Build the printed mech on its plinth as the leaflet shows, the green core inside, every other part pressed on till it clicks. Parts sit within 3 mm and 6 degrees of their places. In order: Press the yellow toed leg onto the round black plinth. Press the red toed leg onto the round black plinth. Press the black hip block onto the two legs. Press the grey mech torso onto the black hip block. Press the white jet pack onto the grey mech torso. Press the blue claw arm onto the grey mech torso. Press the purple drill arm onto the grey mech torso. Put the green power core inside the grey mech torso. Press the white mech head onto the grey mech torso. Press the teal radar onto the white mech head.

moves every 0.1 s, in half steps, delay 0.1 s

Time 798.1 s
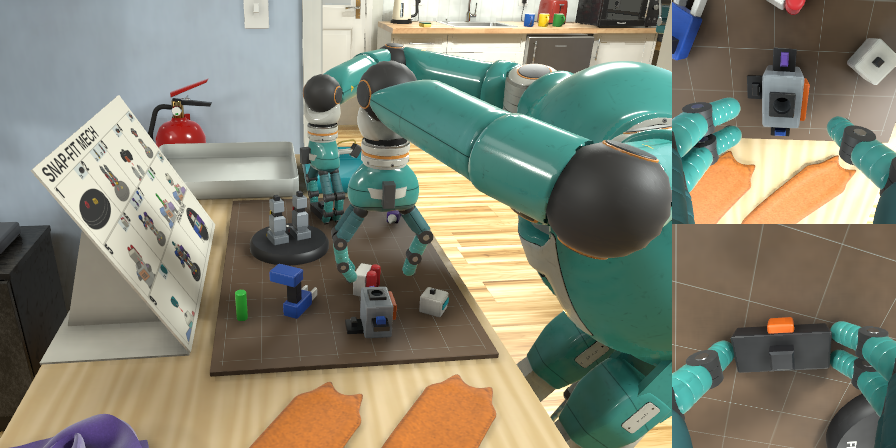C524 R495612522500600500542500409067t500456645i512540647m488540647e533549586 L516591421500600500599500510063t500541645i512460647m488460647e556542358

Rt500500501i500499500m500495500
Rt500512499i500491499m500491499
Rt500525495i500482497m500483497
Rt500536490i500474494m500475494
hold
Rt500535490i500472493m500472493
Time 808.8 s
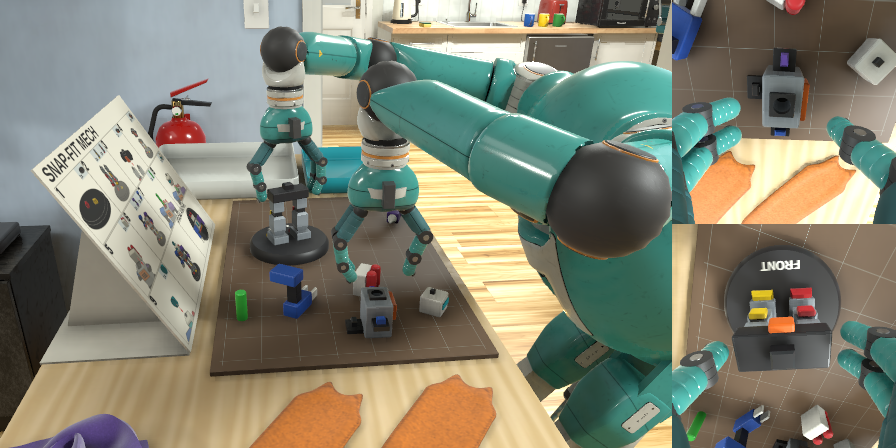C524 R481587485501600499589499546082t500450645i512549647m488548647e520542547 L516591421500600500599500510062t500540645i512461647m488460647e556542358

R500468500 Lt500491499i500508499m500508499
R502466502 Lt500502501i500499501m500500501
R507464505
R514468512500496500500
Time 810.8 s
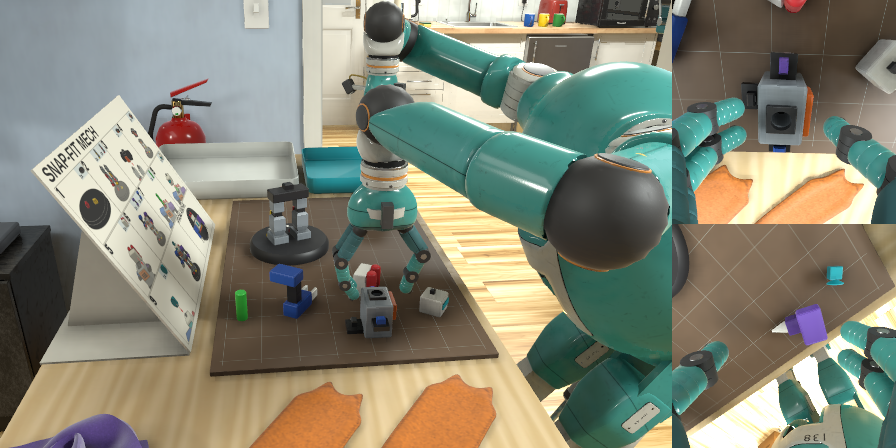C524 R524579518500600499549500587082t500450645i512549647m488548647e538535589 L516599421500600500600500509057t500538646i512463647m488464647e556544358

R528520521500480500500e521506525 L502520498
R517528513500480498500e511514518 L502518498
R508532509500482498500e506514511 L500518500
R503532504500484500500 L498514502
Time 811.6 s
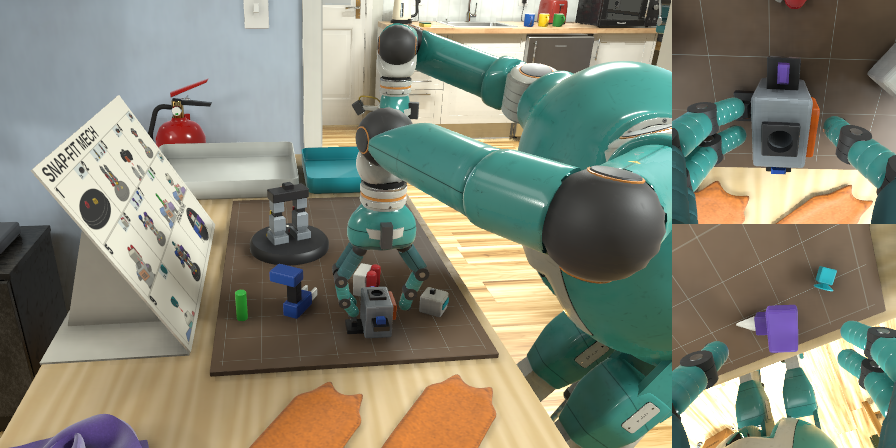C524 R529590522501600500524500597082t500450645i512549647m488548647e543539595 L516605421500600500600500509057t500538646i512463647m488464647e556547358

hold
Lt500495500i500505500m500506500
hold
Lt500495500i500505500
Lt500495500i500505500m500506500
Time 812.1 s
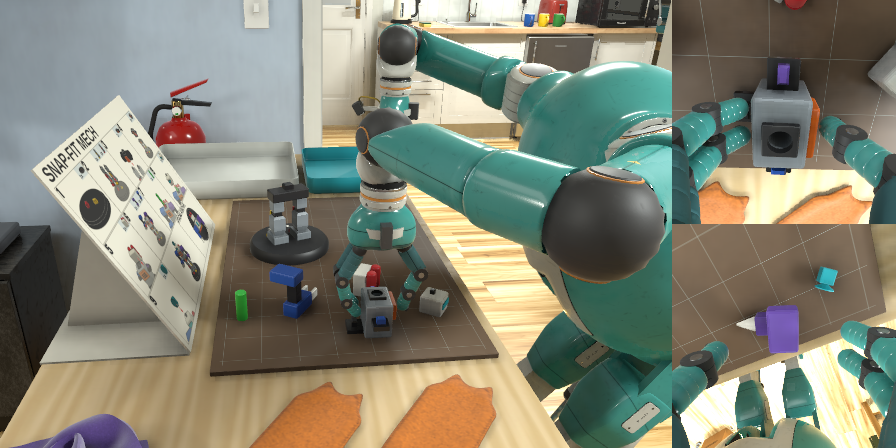C524 R529590522501600500524500597082t500450645i512549647m488548647e543539595 L516605421500600500600500509049t500534646i512467647m488468647e555547358

Lt500495500i500505500m500506500
Lt500495500i500505500m500506500
Lt500499500i500506500m500501500
Li500501500m500502499
Lt500488497i500508498m500510497
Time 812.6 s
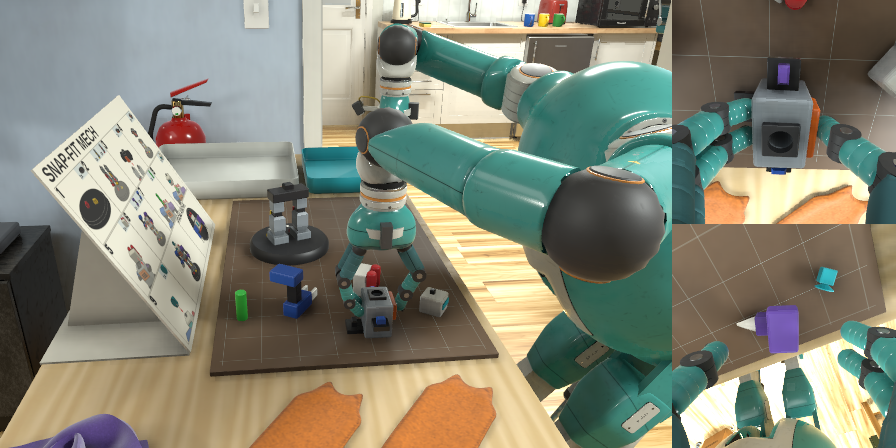C524 R529590522501600500524500597082t500450645i512549647m488548647e543539595 L516605421500600500600500509042t500531646i512472647m488472647e555547358

Lt500475492i500517495m500520494
Lt500466486i500525491m500526491
Lt500468486m500526491
Lt500468486i500525491m500527490
hold
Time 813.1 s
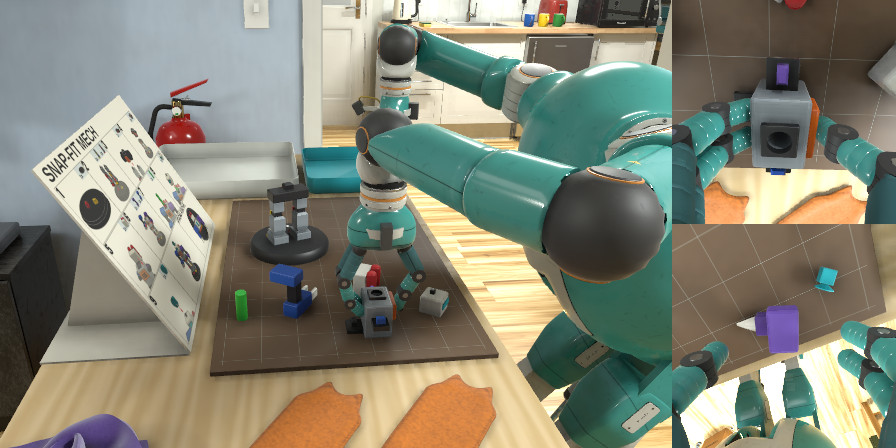C524 R529590522501600500524500597082t500450645i512549647m488548647e543539595 L516605421500600500600500509037t500528645i512473647m488473647e555547358

hold
L500492500
L500484500
L500476500
L500474500
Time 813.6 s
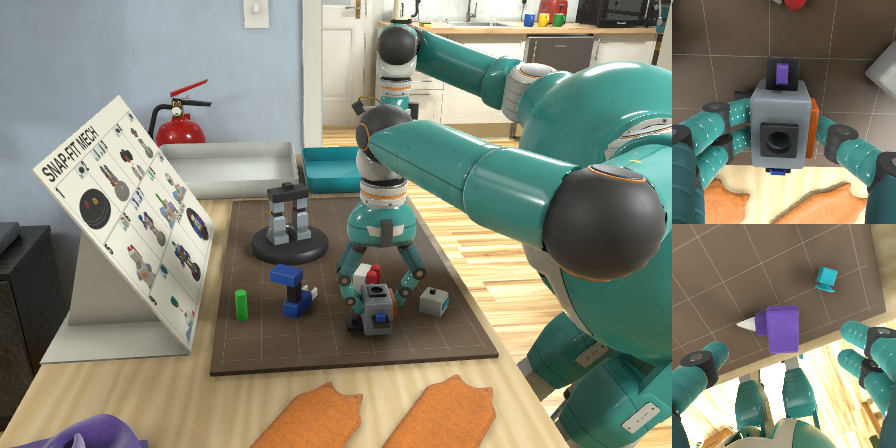C524 R529590522501600500524500597082t500450645i512549647m488548647e543539595 L517603421500600500600500509037t500528645i512473647m488473647e556546358

L500470500
L500468500500498500500
L500464502500488500500
L498462502500480500500
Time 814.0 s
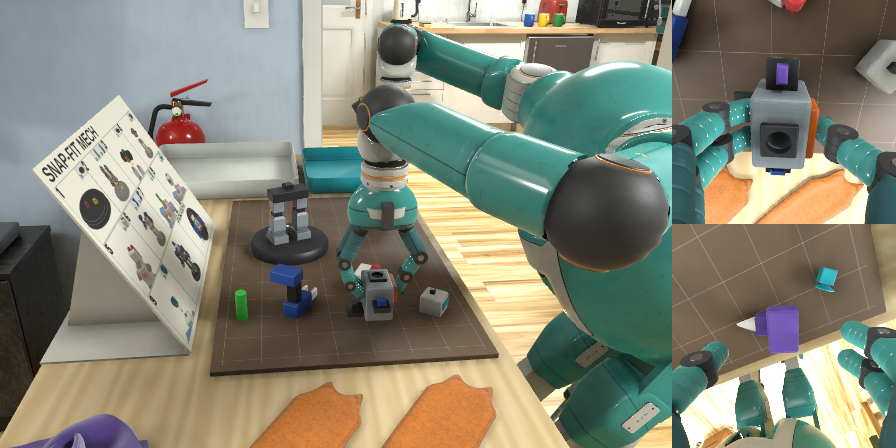C524 R529590522501600500524500597082t500450645i512549647m488548647e543539595 L517597421500600500600500510037t500528645i512473647m488473647e556544358

L497460505500476500500
L495460509500474498500
L491462516500472500500
L487464520500470500500
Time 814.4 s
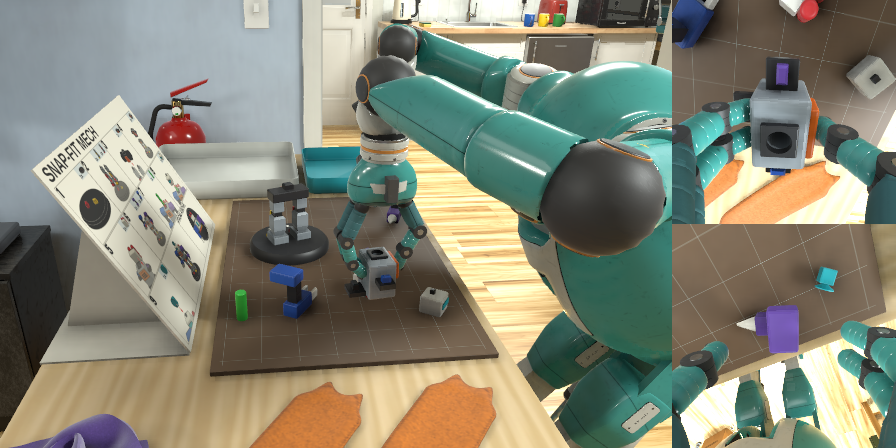C524 R529590522501600500524500597082t500450645i512549647m488548647e543539595 L516589422500600500596500526037t500528645i512473647m488473647e554541360

L485466529500470500500
L482468536500470500500e469484532
L481468540500468500500e468480536
L479466540500466500500
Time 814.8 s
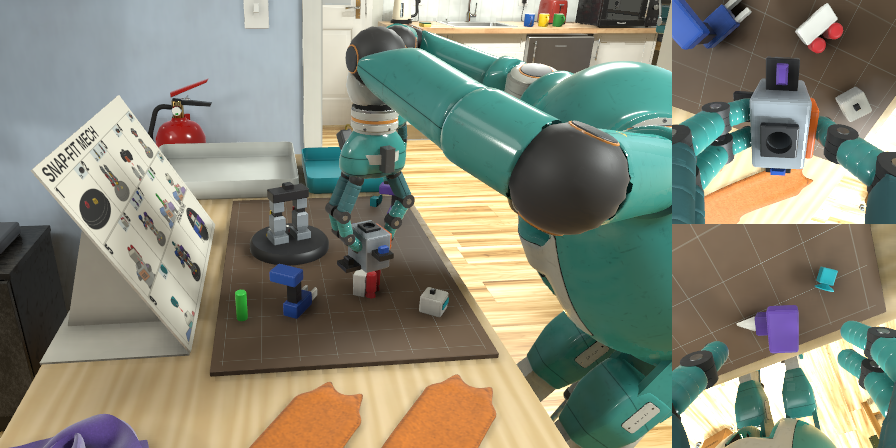C524 R529590522501600500524500597082t500450645i512549647m488548647e543539595 L513581428500600500588500547037t500528645i512473647m488473647e549539365

L479466540500466500500
L476466539500466500500
L476466539498466500500
L475468543500464500500e477468545
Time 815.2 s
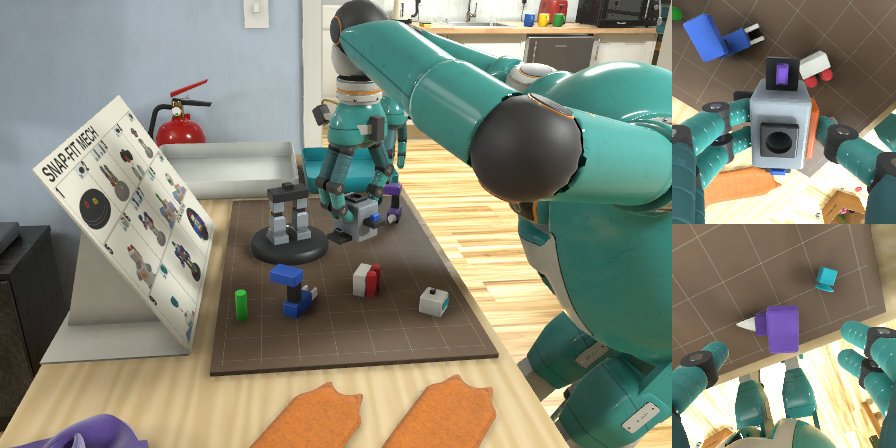C524 R529590522501600500524500597082t500450645i512549647m488548647e543539595 L508574437501600500573500568037t500528645i512473647m488473647e542535373

L473476545500464502500e483462544
L472484548500464502500e480474546
L470492550500464500500e474488551
L470496550500466500500e475490553
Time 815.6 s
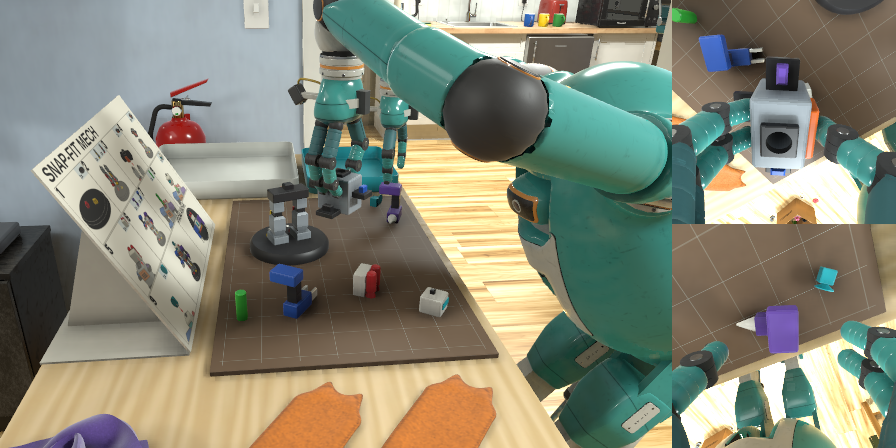C524 R529590522501600500524500597082t500450645i512549647m488548647e543539595 L502569447500600500552500586037t500528645i512473647m488473647e537529384

L470498552500466502500
L472498550500466502500
L472500548498464500500
L472498548498464500500
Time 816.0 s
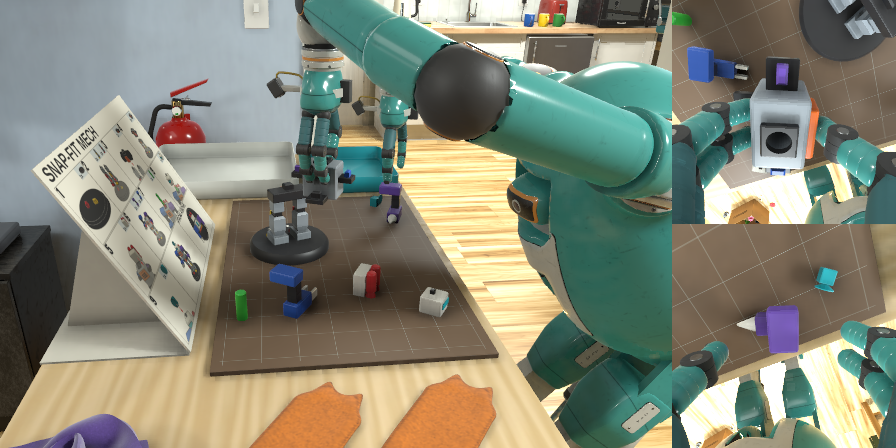C524 R529590522501600500524500597082t500450645i512549647m488548647e543539595 L495568459501600499524500597037t500528645i512473647m488473647e531527398

L472496550500466502500
L474498547500468502500
L475500545500468502500
L475500543500468502500
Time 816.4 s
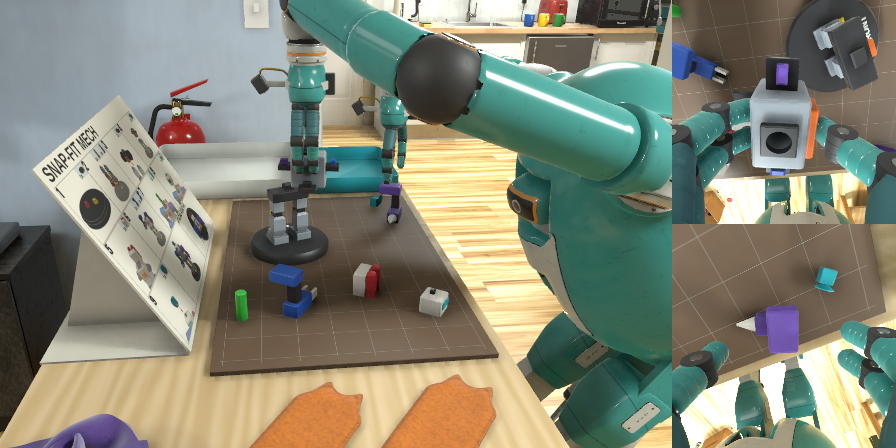C524 R529590522501600500524500597082t500450645i512549647m488548647e543539595 L490568468501600499502501600037t500528645i512473647m488473647e528526407

L475502543500468500500
L479502540500470500500
L482502536500472502500
L483500531500472502500
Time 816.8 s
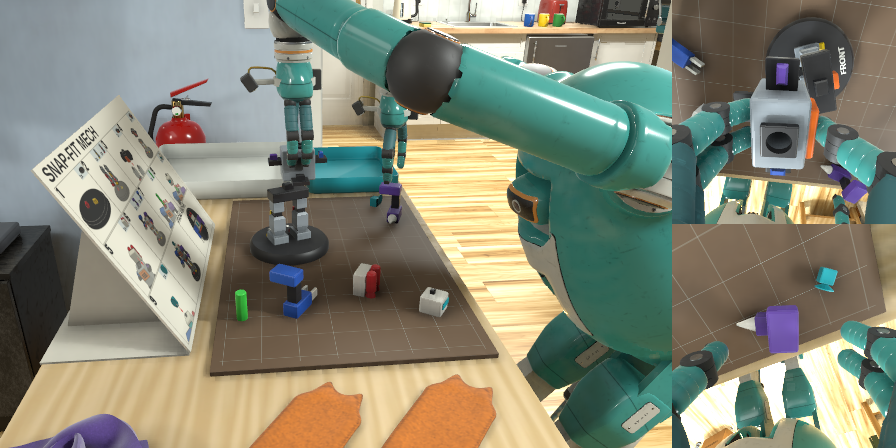C524 R529590522501600500524500597082t500450645i512549647m488548647e543539595 L485568477501600499478501598037t500528645i512473647m488473647e527526419

L484502527500474500500
L486506523500476500500
L489512516500484502500
L494514511500490502500
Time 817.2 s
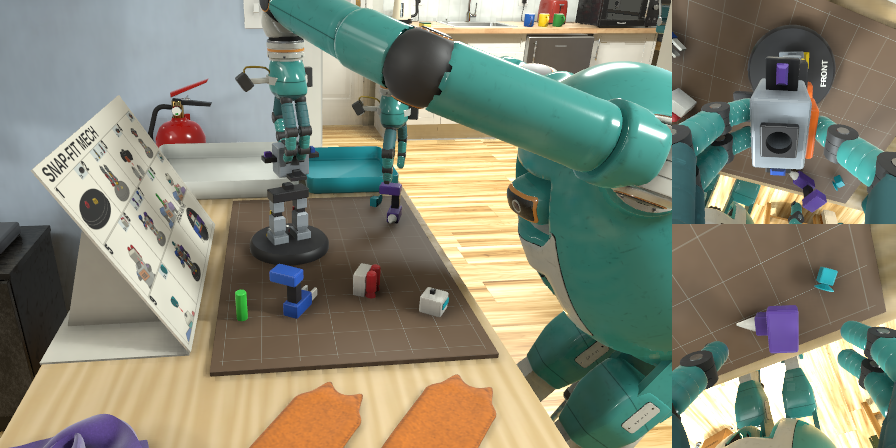C524 R529590522501600500524500597082t500450645i512549647m488548647e543539595 L481569483501600499459501591037t500528645i512473647m488473647e527527428

L497512507
L497510505
L499506504
L500502502t500469487i500526491
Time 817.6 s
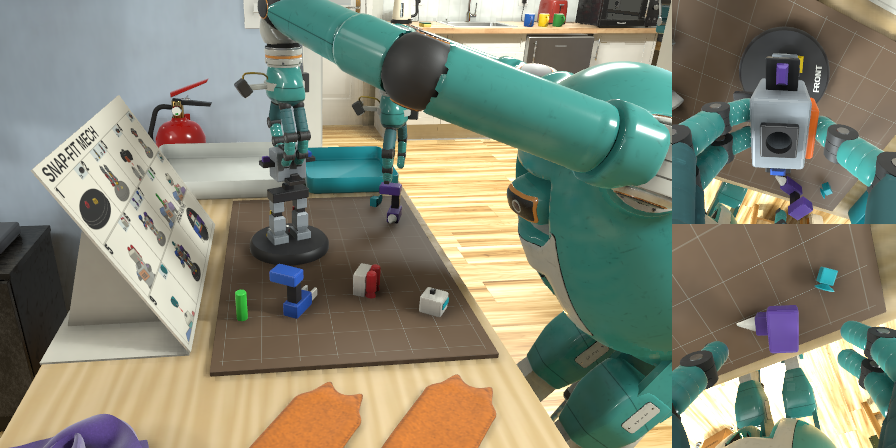C524 R529590522501600500524500597082t500450645i512549647m488548647e543539595 L480572485500600499455501589037t500528645i512473647m488473647e526528429

hold
hold
L500502500
L500506500
L500508500
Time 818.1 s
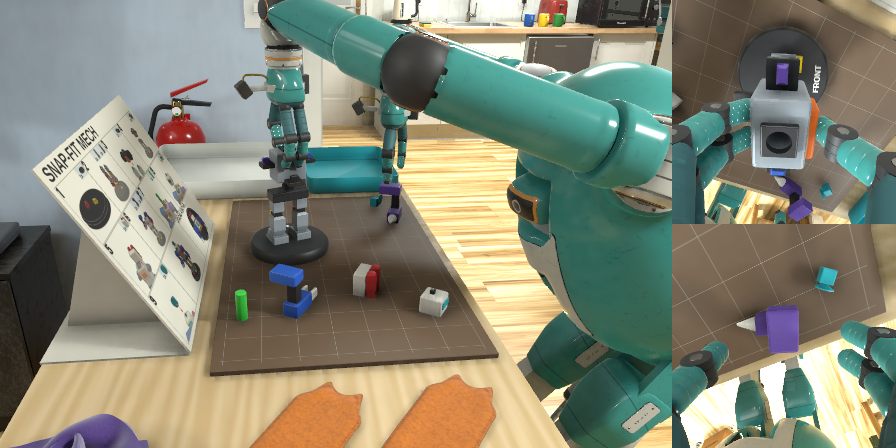C524 R529590522501600500524500597082t500450645i512549647m488548647e543539595 L480572486500600499455501589037t500528645i512473647m488473647e526528429

L502508500500498500500
L502506500
L500504500
L498504500
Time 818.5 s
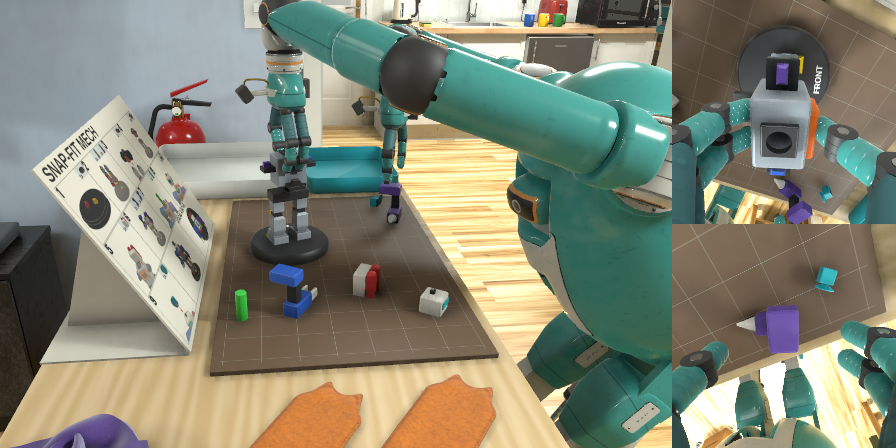C524 R529590522501600500524500597082t500450645i512549647m488548647e543539595 L480574486500600499455501589037t500528645i512473647m488473647e526529429

hold
L500502500
L500502500
L500504500
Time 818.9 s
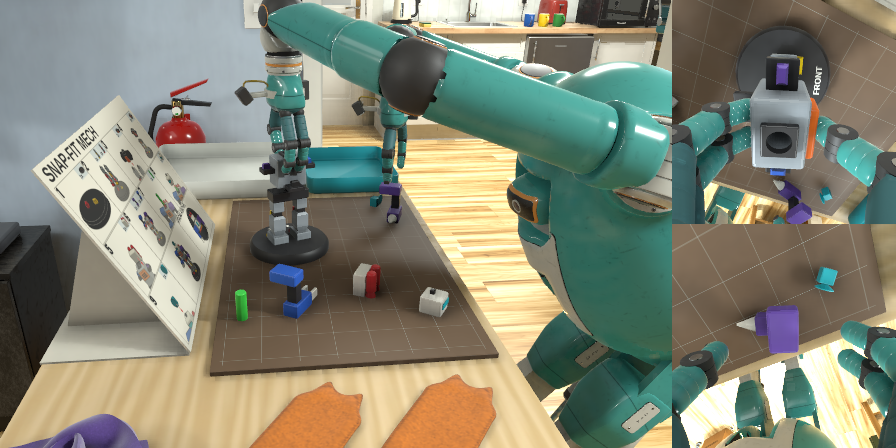C524 R529590522501600500524500597082t500450645i512549647m488548647e543539595 L480575486500600499454501589037t500528645i512473647m488473647e526529429

L500504498
L502504498
L502502500
L500502500
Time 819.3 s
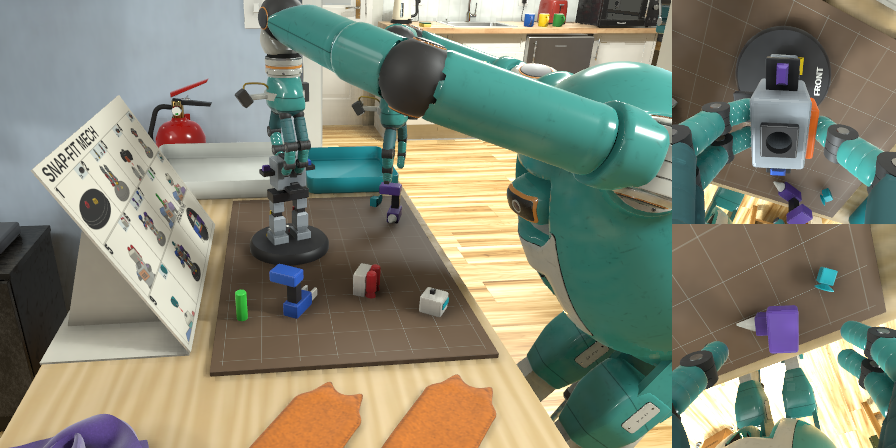C524 R529590522501600500524500597082t500450645i512549647m488548647e543539595 L480575486500600499454501589037t500528645i512473647m488473647e526530428

hold
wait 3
L500500500
L500502500
L500504500
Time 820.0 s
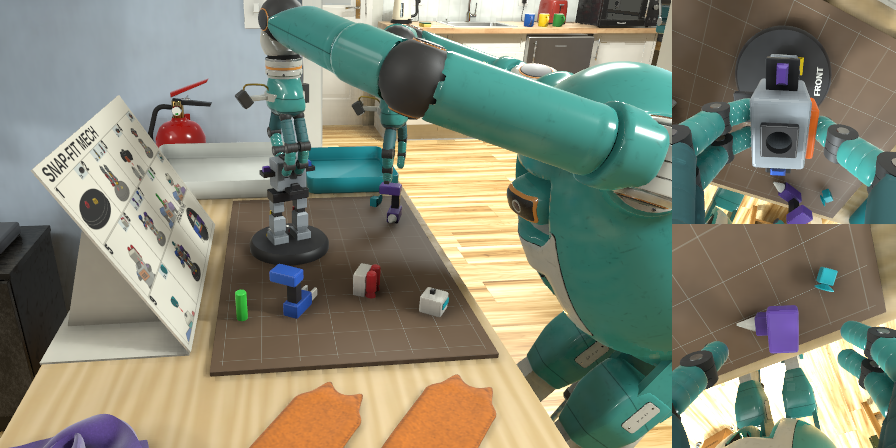C524 R529590522501600500524500597082t500450645i512549647m488548647e543539595 L480576486500600499454501589037t500528645i512473647m488473647e526530428

L500504500
L500504500
hold
L500504500
L500506500
hold
L500506500
L500508500
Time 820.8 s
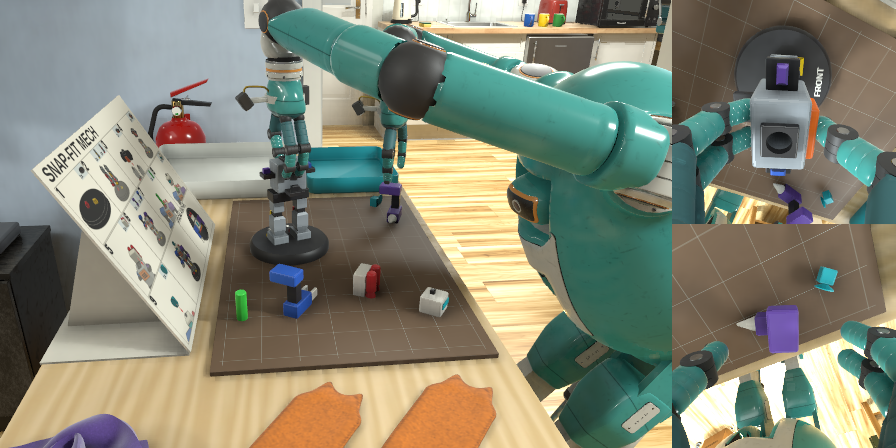C524 R529590522501600500524500597082t500450645i512549647m488548647e543539595 L480577486500600499454501589037t500528645i512473647m488473647e526530428

hold
L502508500
hold
L502510500
hold
hold
L502506500
L502504500
L502500500
L502498500
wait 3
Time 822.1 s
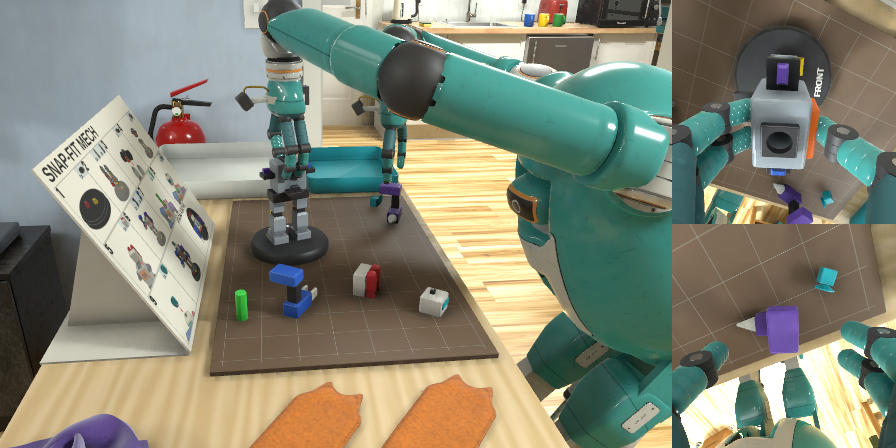C524 R529590522501600500524500597082t500450645i512549647m488548647e543539595 L480577486500600499454501589037t500528645i512473646m488474647e526530428

hold
hold
Li500526490m500526491
hold
hold
hold
L502496500
hold
L500496500
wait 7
Lt500483495i500514496m500514497
L500498500t500501500i500501500m500501500
Lt500502500i500499500m500499500
Lt500502500i500497500m500497500
Lt500502500i500496500m500496500
Lt500507500i500492500m500491500
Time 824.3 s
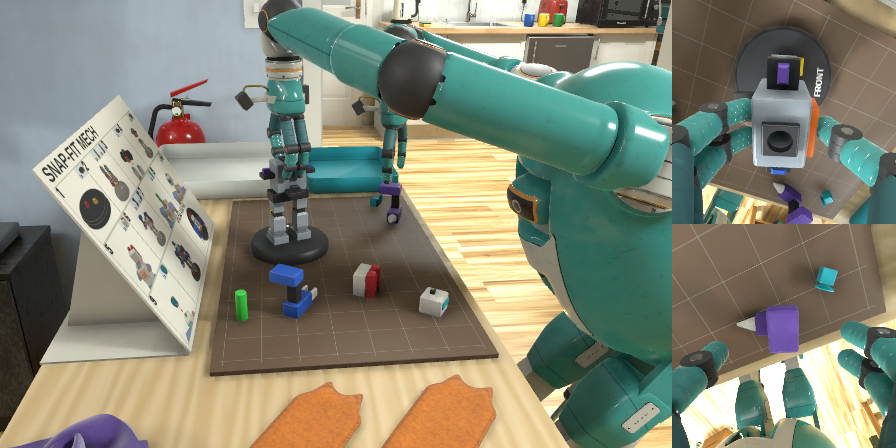C524 R529590522501600500524500597082t500450645i512549647m488548647e543539595 L480576486500600499454501589043t500531645i512471647m488471647e526530428

Lt500509500i500492500
Lt500506500
hold
L500498500
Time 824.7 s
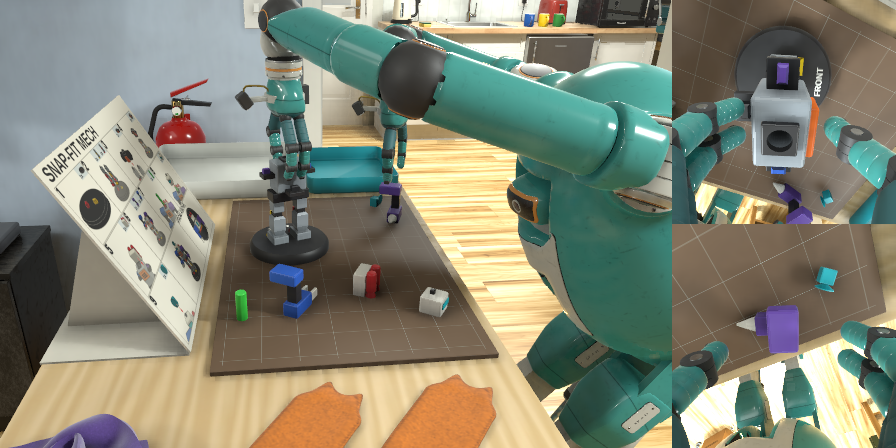C524 R529590522501600500524500597082t500450645i512549647m488548647e543539595 L480576486500600499454501589058t500539645i512463647m488463647e526530428

L500490500
L500480500
L500472500
L500468500
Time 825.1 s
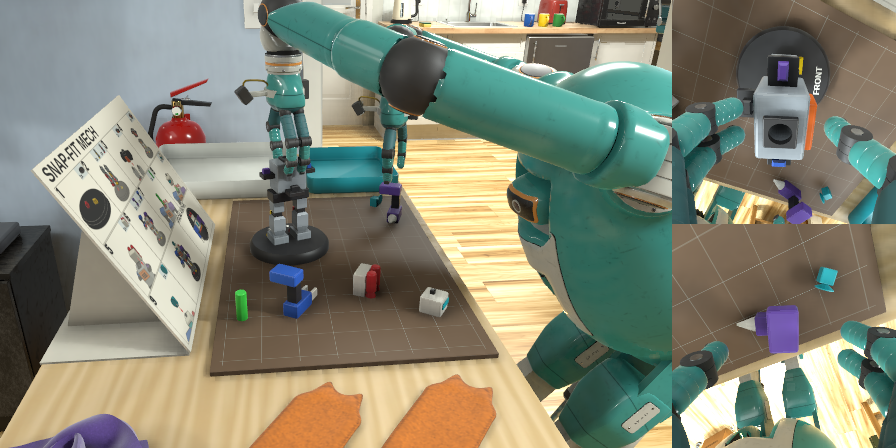C524 R529590522501600500524500597082t500450645i512549647m488548647e543539595 L480573486500600499454501589059t500539645i512462647m488463647e526529429

L502464500
L505466495
L508470490
L515476483500502500500
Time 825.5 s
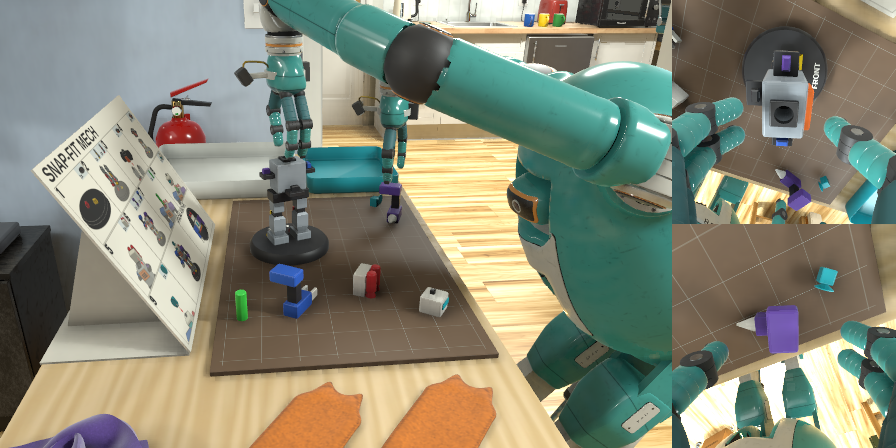C524 R529590522501600500524500597082t500450645i512549647m488548647e543539595 L481566485500600499454501589059t500539645i512462647m488463647e527526430

L524488474500508500500
L530498462500512498500
L535506457500514498500
L539508457500514500500e508494432
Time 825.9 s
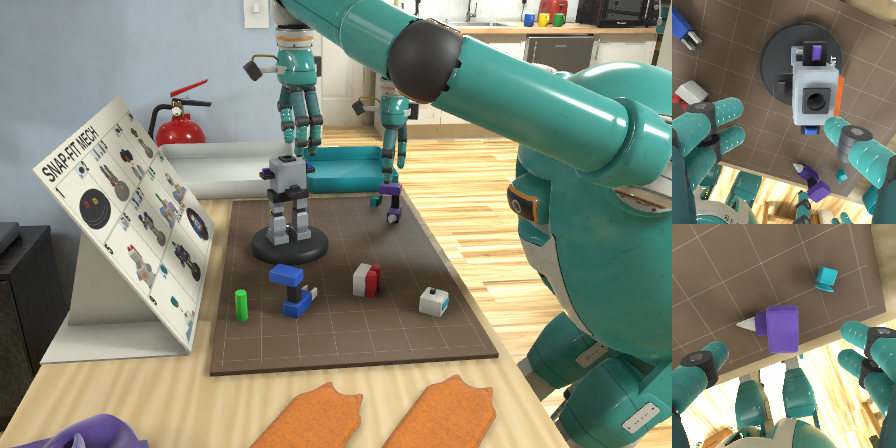C524 R529590522501600500524500597082t500450645i512549647m488548647e543539595 L486564478500600499460501592059t500539645i512462647m488463647e528524422

L543510454500514500500
L541512454500516498500
L537520457500518498500
L534526460500518498500
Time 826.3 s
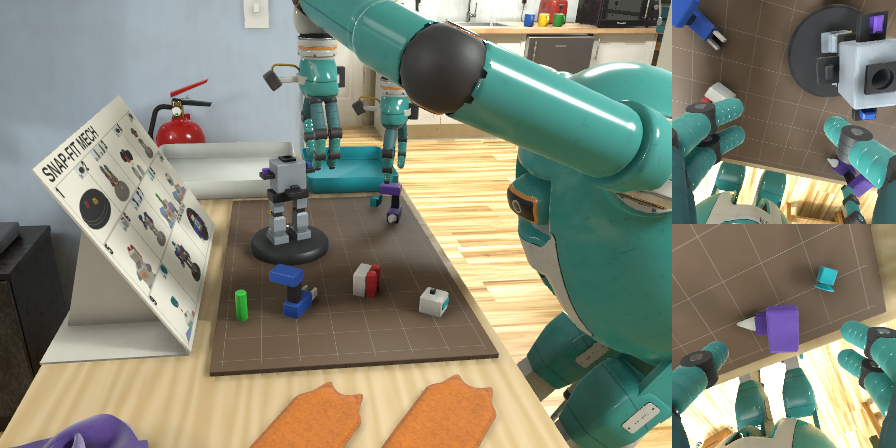C524 R529590522501600500524500597082t500450645i512549647m488548647e543539595 L495567469500600499471501596059t500539645i512462647m488463647e530524407

L534532460500518498500
L534538460500518500500
L532538462500518500500
L532536464500518498500
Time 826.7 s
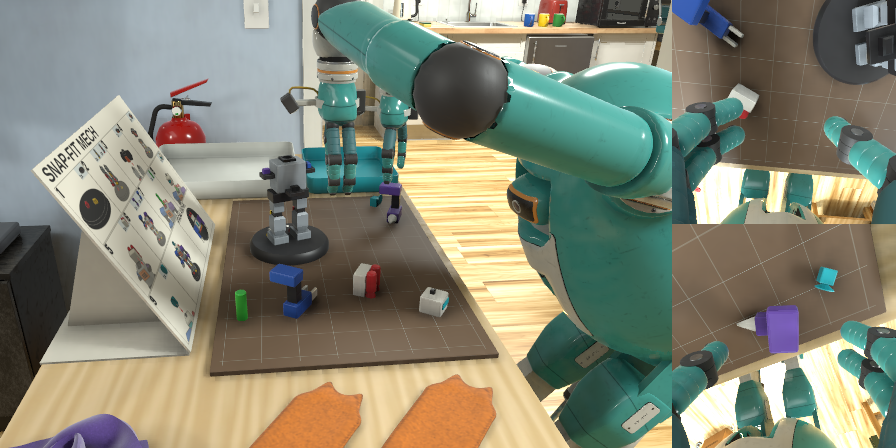C524 R529590522501600500524500597082t500450645i512549647m488548647e543539595 L502574460500600499485501599059t500539645i512462647m488463647e532527395

L531536466502518498500
L531536466502518500500
L531534466500518500500
L527532469500518498500
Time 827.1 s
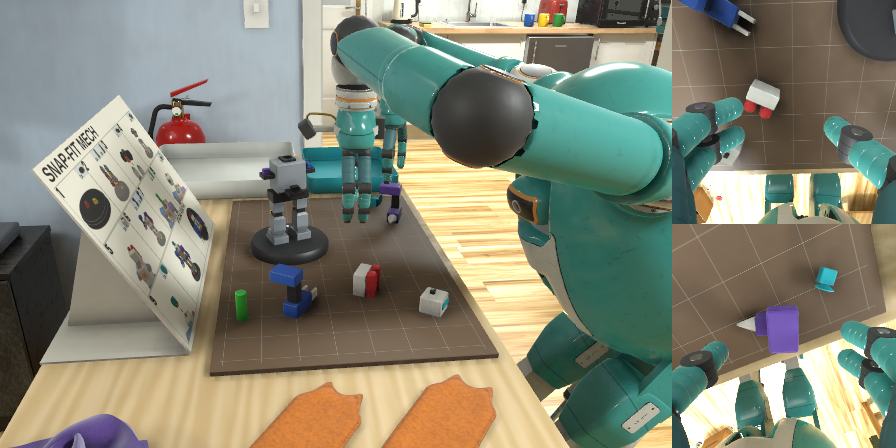C524 R529590522501600500524500597082t500450645i512549647m488548647e543539595 L509582452500600500499500600059t500539645i512462647m488463647e536531384

L522532474500516498500
L519536480500516500500
L512538486500516500500e509510482
L507536491500514500500
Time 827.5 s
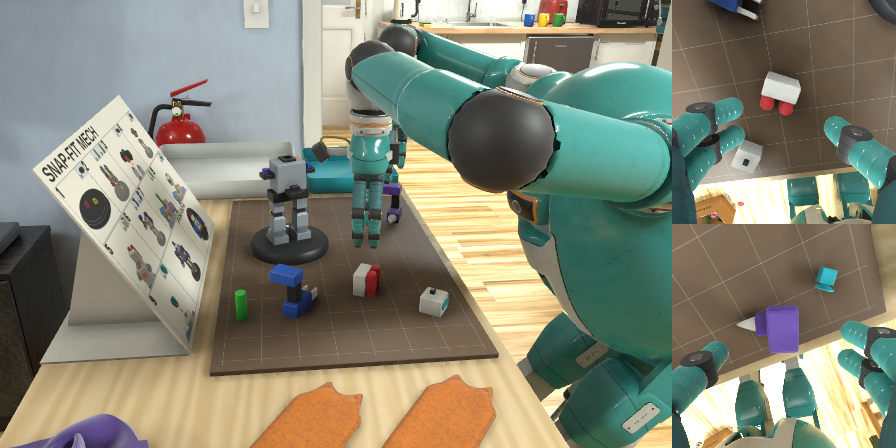C524 R529590522501600500524500597082t500450645i512549647m488548647e543539595 L514589447500600500511500599059t500539645i512462647m488463647e539535378

L503534495500514500500
L502532498500512500500
L500524500
L500518500500504500500
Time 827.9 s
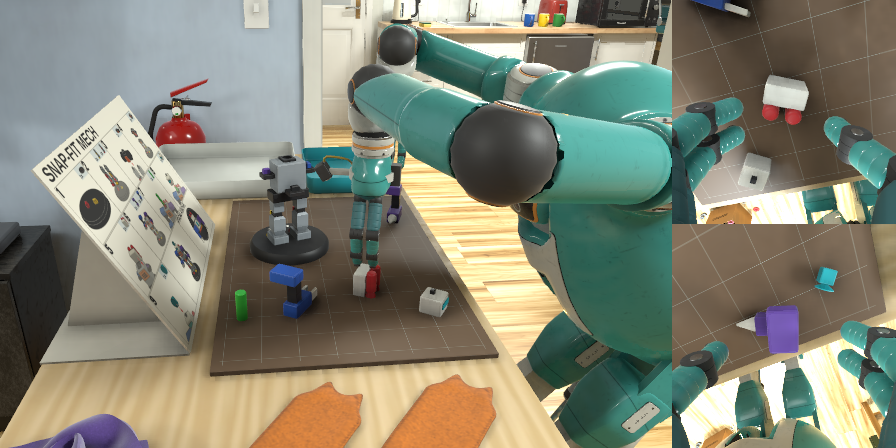C524 R529590522501600500524500597082t500450645i512549647m488548647e543539595 L514596446500600499520501598059t500539645i512462647m488463647e539538376

L500510500
hold
hold
L500504500t500497500i500503500m500502500
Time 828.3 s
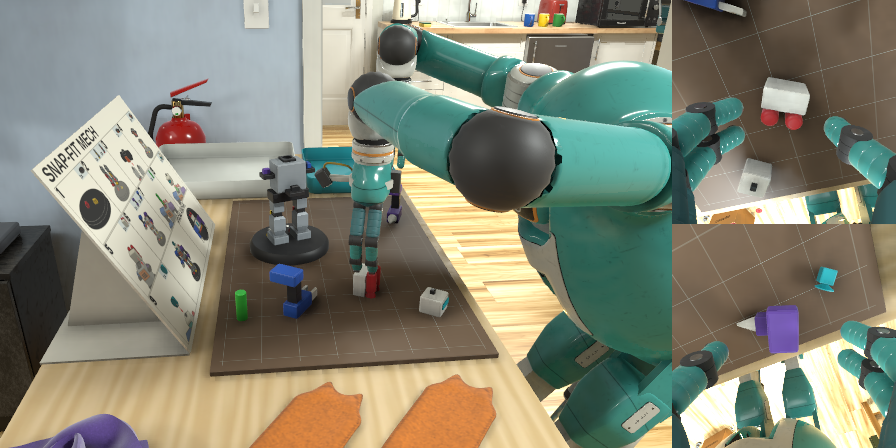C524 R529590522501600500524500597082t500450645i512549647m488548647e543539595 L514598446500600500522500598059t500539645i512462647m488463647e539539376

L500510500t500496499m500504499
L500516500t500498500i500502500m500502500
L500518498t500494499i500505499m500505499
L500520498t500500501i500501500m500499500
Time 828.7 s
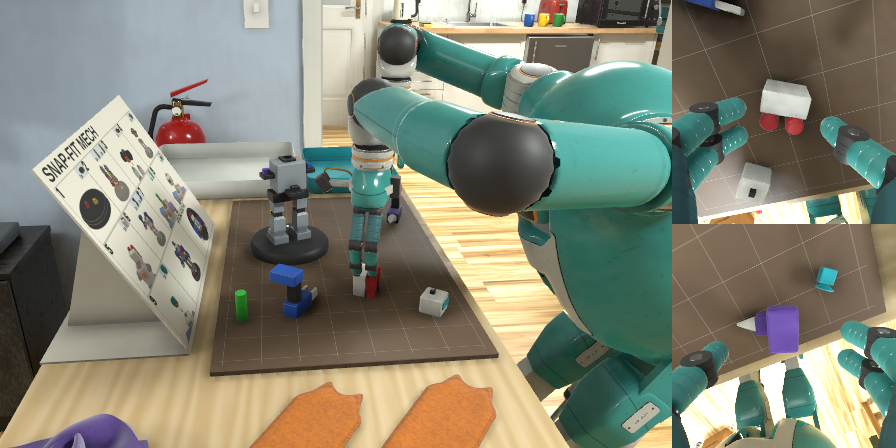C524 R529590522501600500524500597082t500450645i512549647m488548647e543539595 L514601446500600500521500598054t500536645i512465647m488465647e539540376

L500522500m500499500
L500522502i500498500
L500520502
L498516500i500499500
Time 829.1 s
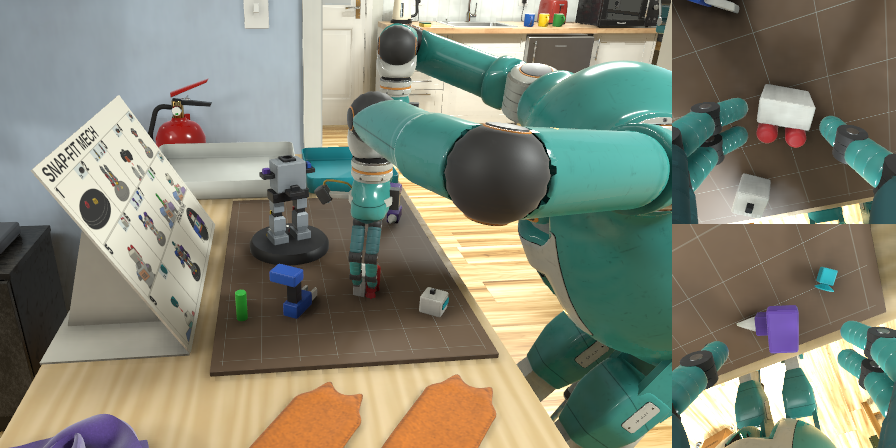C524 R529590522501600500524500597082t500450645i512549647m488548647e543539595 L514605446500600500521500598053t500536646i512466647m488465647e538542376

L498512500
L500508500
hold
hold
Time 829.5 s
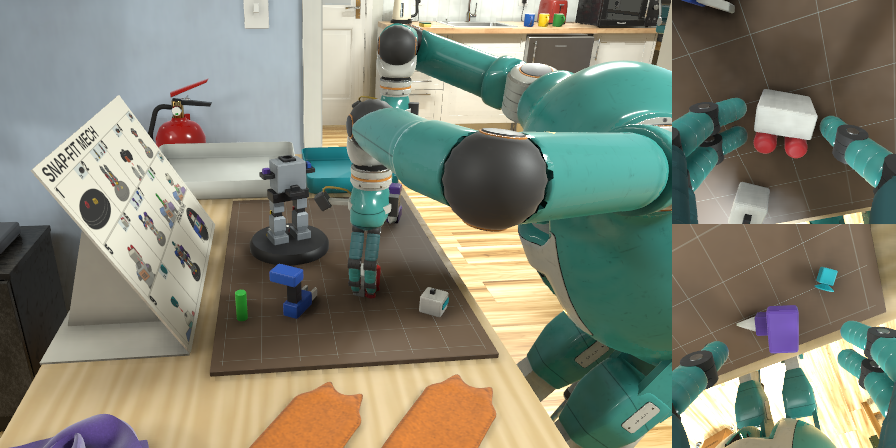C524 R529590522501600500524500597082t500450645i512549647m488548647e543539595 L514608446500600500521500598054t500536646i512465647m488465647e538544376

hold
Lt500495500i500505500m500505500
hold
Lt500494500i500505500m500505500
Lt500494500i500505500m500505500
Lt500494500i500505500m500505500
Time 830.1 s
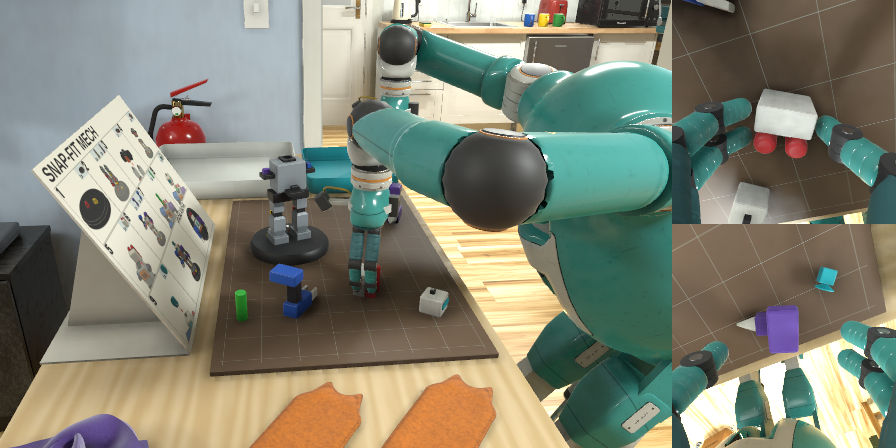C524 R529590522501600500524500597082t500450645i512549647m488548647e543539595 L514608446500600500521500598045t500531646i512469647m488469647e538544376

Lt500494500i500505500m500505500
Lt500497500i500505500m500505500
Lt500498499i500501500m500501500
Lt500486495i500509497m500510497
